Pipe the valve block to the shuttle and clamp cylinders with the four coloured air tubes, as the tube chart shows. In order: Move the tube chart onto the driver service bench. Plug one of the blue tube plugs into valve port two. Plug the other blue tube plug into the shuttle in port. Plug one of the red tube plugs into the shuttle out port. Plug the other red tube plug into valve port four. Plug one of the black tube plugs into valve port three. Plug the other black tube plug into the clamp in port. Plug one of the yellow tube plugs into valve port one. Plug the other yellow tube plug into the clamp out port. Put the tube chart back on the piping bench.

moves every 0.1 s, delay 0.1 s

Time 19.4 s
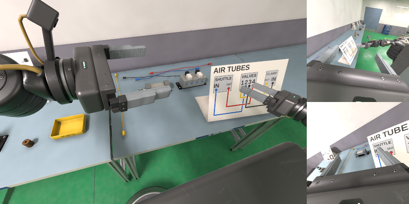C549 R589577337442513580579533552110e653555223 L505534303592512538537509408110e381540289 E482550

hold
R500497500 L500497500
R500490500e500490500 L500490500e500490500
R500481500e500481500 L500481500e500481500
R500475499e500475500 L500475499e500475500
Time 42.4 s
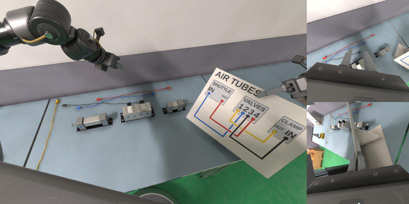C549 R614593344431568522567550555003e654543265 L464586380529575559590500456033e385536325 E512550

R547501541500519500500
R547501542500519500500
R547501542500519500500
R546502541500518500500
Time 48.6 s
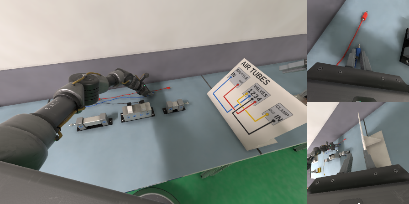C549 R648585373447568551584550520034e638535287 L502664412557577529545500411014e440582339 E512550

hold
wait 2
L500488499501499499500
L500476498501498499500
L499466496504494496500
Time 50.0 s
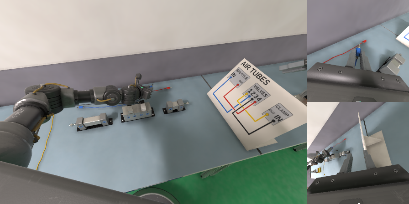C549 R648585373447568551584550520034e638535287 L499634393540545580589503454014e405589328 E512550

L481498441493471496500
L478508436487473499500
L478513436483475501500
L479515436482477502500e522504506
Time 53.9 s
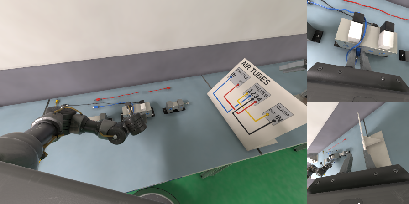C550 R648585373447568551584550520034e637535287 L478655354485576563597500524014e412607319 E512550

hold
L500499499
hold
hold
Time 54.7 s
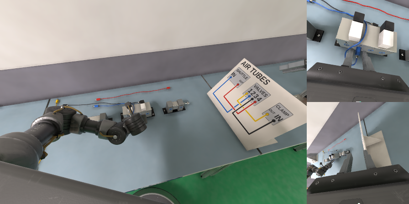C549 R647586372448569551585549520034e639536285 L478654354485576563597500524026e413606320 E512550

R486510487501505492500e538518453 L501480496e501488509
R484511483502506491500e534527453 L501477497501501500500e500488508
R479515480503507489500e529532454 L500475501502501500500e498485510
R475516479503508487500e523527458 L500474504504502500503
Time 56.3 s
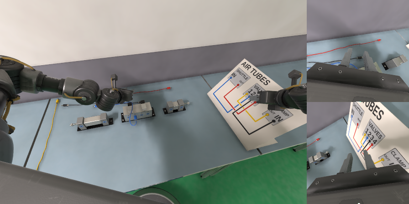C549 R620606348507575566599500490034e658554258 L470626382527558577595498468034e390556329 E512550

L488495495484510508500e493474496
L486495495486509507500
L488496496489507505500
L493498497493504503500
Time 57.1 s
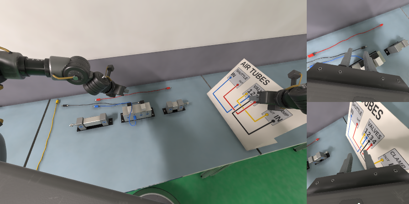C549 R620607348506575566600500490034e657554258 L464624380530575559590500456034e386547327 E512550

hold
hold
B500500503
B500500510
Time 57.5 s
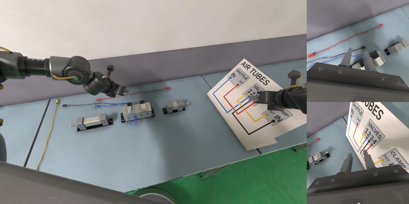C549 R620607348506575566600500490034e657554258 L464624380530575559590500456034e386547327 E512550

B500500519
B500500529
R498499501 L497500500 B500500538
B500500546
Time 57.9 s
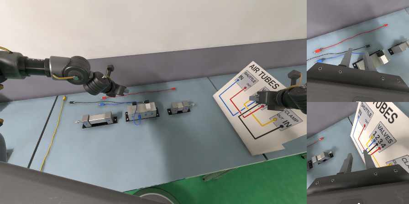C549 R619607348506575566600500490034e657554258 L464624380529575559590500456034e386547327 E512550

B500500554
R499500500 B500500560
B500500567
R498500500 L499500499 B500500573
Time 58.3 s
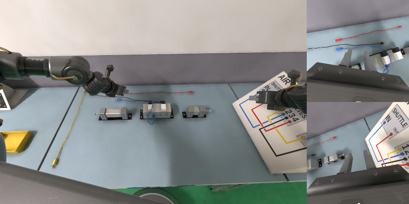C549 R619607349506575566600500490034e657554258 L464624380529575559590500456034e386547326 E512550

B500500578
L498500500 B500500581
R499499500 B500500583
B500500584
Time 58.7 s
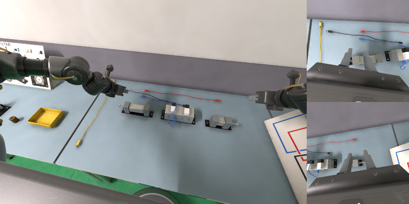C549 R619607349506575566600500490034e657554258 L464624380530575559590500456034e386547326 E512550

R500499500500499500500 B500500584
B500500584
B500500583
B500500580
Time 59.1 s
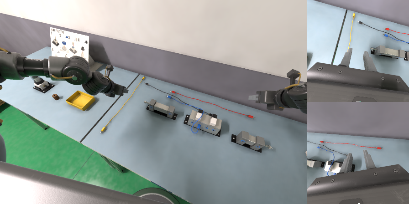C549 R619606349506575566600500491034e657554258 L464624380530575559590499456034e386547326 E512550

B500500577
B500500571
R501500499 B500500566
B500500559
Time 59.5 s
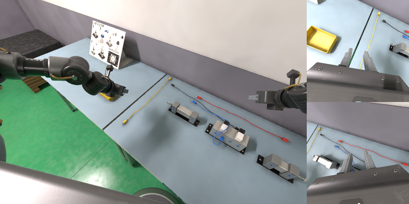C549 R619606349506575566600500491034e657554258 L464624380530575559590499456034e386547326 E512550

L501500499 B500500552
B500500543
R501500499 L502500500 B500500535
B500500527
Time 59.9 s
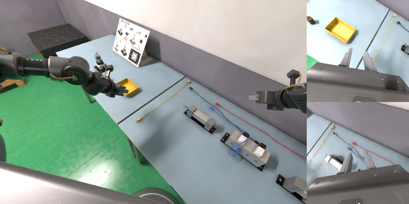C549 R619606349506575566600500491034e657554258 L464624380530575559590499456034e386547326 E512550

B500500518
R502500498500501500500 L501499500 B500500509
hold
hold
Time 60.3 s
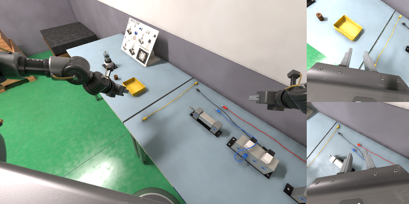C549 R620606348507575566600500490034e657554258 L464624380530575559590499456034e386547327 E512550

R500500500
L500500500
hold
hold
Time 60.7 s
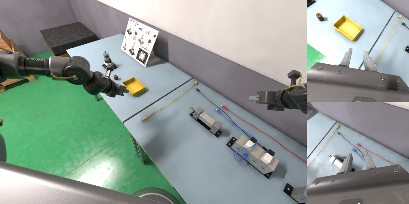C549 R620606348506575566599500490034e657554258 L464624380530575559590500456034e386547327 E512550

R497510507500495500500
R494521515500490500500
R490534525499484500500
R487541531499481500500
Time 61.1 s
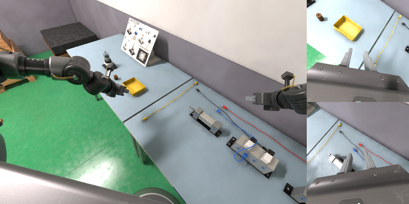C549 R617614354499575566600500502034e656558260 L464624380530575559590500456034e386547327 E512550

R485549535499477499500
R484551536500476499500
R484551535500476500500
R486550533500478500500
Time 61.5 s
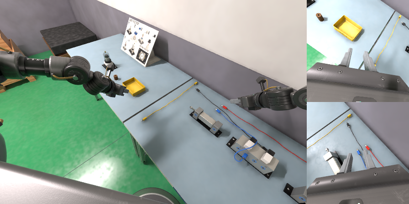C549 R611633368479576561594500533034e650569269 L464624380529575559590500456034e386547327 E512550

R490546524500484500500
R493543514500490500500
R497533505500495500500
R499524501
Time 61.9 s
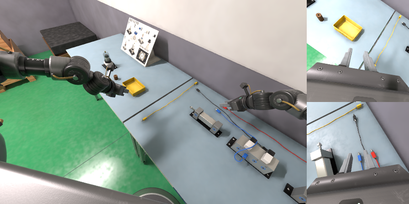C549 R608650374469577556588500548034e642576277 L464624380529575559590500456034e386547326 E512550

R500513500
hold
hold
hold
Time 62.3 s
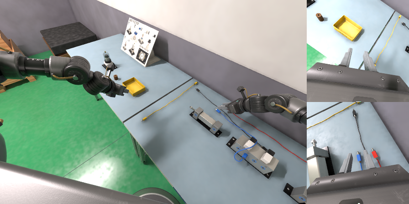C549 R608653375469577556588500548034e641578278 L464624380530575559590500456034e386547327 E512550

hold
R500508498500499500495
R501516496500497499493
R500521496500497499500
R500518498500498500500
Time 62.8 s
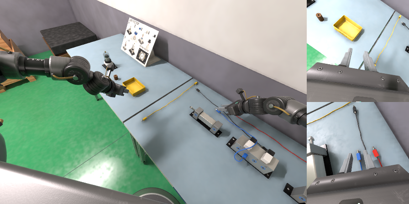C549 R608658374468577555586500551027e640580278 L464624380530575559590500456034e386547327 E512550

R500516498500499500500
R501514499500499500495
R500510500
R499506500
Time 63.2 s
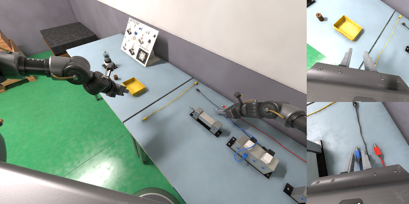C549 R608664373467577555585500552022e638583279 L464624380530575559590500456034e386547327 E512550

R500502500
hold
R500500500500500500478
hold
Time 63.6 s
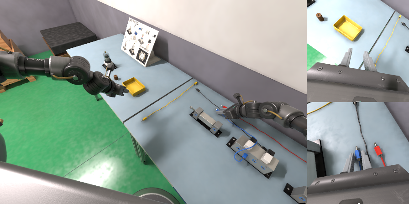C549 R608664373467577555585500552015e638584279 L464624380530575559590500456034e386547327 E512550

hold
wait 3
R500488499500501500500
R500475498
R500463496501502500500
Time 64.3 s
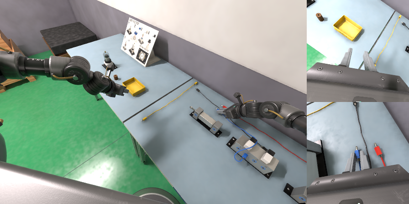C549 R608660373467577555586500551014e640582278 L464624380530575559590500456034e386547326 E512550

R499459492500504500500e518475488
R497452486500507500500e520474485
R496445482500510500500
R495440478500512500500
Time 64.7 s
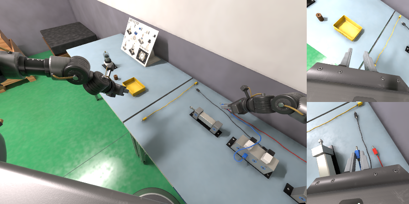C549 R607642368473577558590499543014e648572271 L464624380530575559590500456034e386547327 E512550

R495438476500512500500
R495438475499512500500
R495438476499513501500
R493438477499514500500
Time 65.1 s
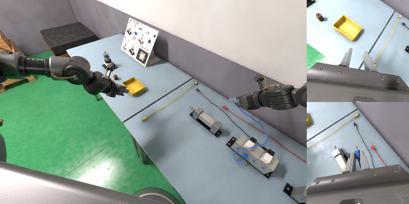C549 R605617359483576562596500527014e653561265 L464624380530575559590500456034e386547327 E512550

R488440480499515500500e499463510
R473451490499516500500e484461532
R458466502499518500500e467454552
R446487514499518499500e450452566
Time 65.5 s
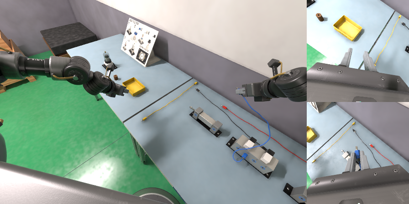C549 R596597354496576564600501506014e648545276 L464624380529575560590500456034e386547327 E512550

R443504521499518499500e435449568
R440515518499519500500e417449567
R441518509500522500500e400449560
R442517495500526499500e381452551
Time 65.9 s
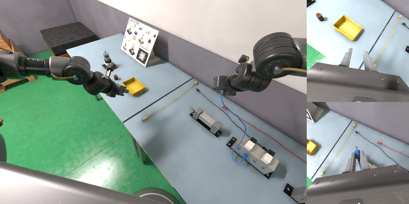C549 R573602360513577562598500479014e617526301 L464624380529575559590500456034e386547326 E512550

R444517483500530499500e369459536
R446518474500533500500e365469519
R451523470500534500500e373486505
R465536473500531500500e405516504
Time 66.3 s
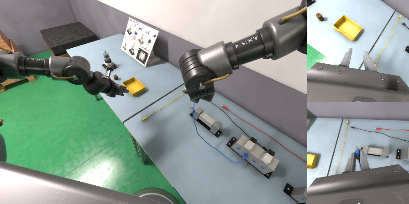C549 R552609352538576552581500441014e567513311 L464624380530575559590499456034e387547327 E512550

R480550480499525500500e440541508
R501559493499515501500e476551512
R516559504500506501500e501552513
R521554507e514549512
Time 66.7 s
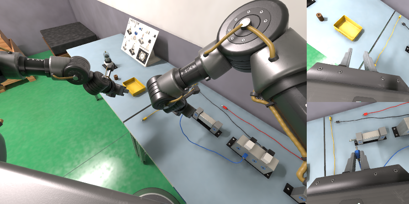C549 R550631348550577541564499423014e552531315 L464624380530575559590499456034e386547326 E512550

R519547506500500500500e513541508
R514540506e510536505
R511536507e513537504
R509531507e512533502
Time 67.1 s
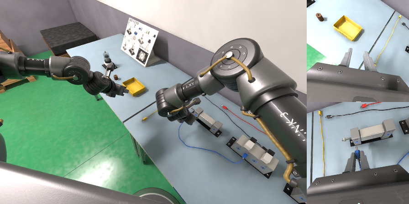C549 R556648351550577540563499423014e557547318 L464624380530575559590500456034e386547327 E512550

R510525507e510525501
R510516508e511514501
R510508508e513509501
R506503505
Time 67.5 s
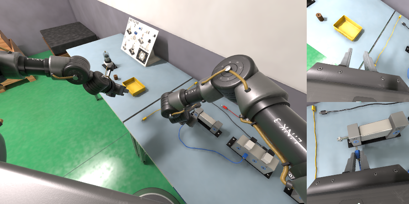C549 R559655354550577540564499423014e561554318 L464624380529575559590500456034e386547327 E512550

hold
hold
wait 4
R503500501
R506500503501500501500
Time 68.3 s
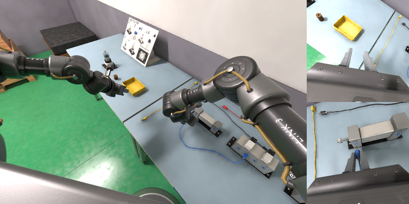C549 R560655355550577541564499423014e562555318 L464624380530575559590500456034e386547327 E512550

R508500504
R507500505
R508500506
R508500507e510503500
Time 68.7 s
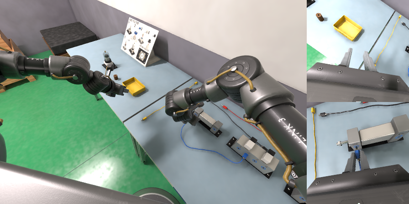C549 R563655357549577541564500423014e564555318 L464623380530575559590500456034e386547327 E512550

R510500508e513505500
R510500508e514505500
R510500508
R508500507
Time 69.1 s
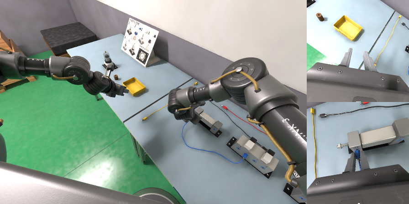C549 R565655358548578540564500423014e569556319 L465624380530575559590499456034e387547327 E512550

R504500504
R501500500
R498500498
R496500496
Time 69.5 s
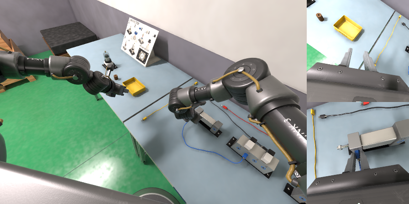C549 R565655358549577541564501423014e568557318 L464624380530575559590500456034e386547327 E512550

hold
hold
R496500497
L499499499
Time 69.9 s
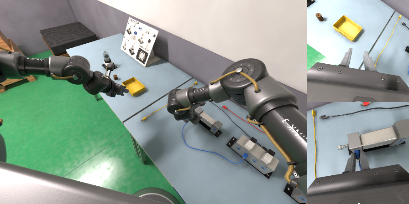C549 R565655358550576542564501423014e567557318 L464624380529575559590500456034e386547326 E512550

hold
R496500497499500501512
hold
R497500497
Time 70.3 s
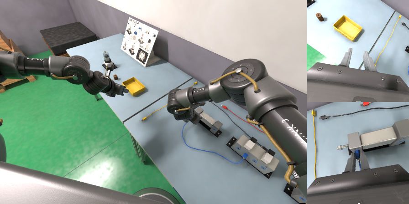C549 R564656358549576541563501423021e567557318 L464624380529575559590500456034e386547326 E512550

hold
L501500500
R501500501
hold
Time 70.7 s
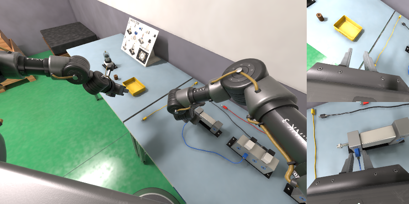C549 R564655358549577541564500423026e568557318 L464624380530575559590500456034e386547327 E512550

hold
hold
R498487498
R496474497500499500503
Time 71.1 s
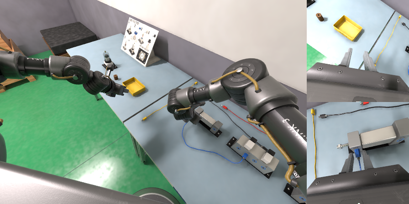C549 R564655358549577541564500423026e568556318 L464624380530575559590500456034e386547327 E512550

R499463500500496500500
R506463506499492500500
R522471520498484499500
R534482533498476500500
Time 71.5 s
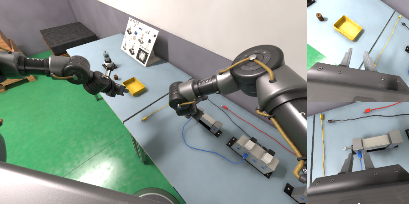C549 R565641359546577544570500428029e576543318 L465624380530575559590499456034e387547327 E512550

R545489542498470501500e582489485
R549491544498468501500e589494476
R550494540498467501503e586503469
R549496535498465501500e580513464
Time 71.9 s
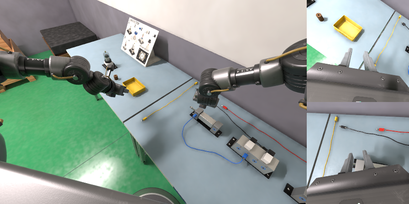C549 R581637375526579556592498461029e606540310 L464624380530575559590500456034e386547326 E512550

R547499526498464501500e572521461
R547502519499464501500e559525462
R547507508499464501500e545523468
R546510501498464501500e532521474 Le500499500
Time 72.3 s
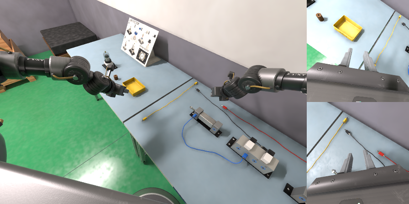C549 R600638385497581558600498508032e630549296 L464624380530575559590500456034e386547327 E512550

R543513495498465501500
R540515493498467501500
R534522492499473500500
R524528494499480500500
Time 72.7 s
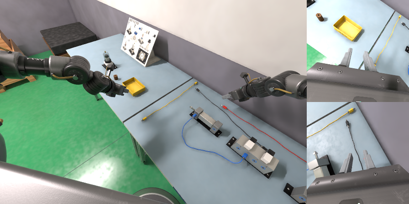C549 R617642383471583548586500552032e633555293 L464624380530575559590500456034e386547327 E512550

R512530496499489500500
R504524499
R501514499
hold
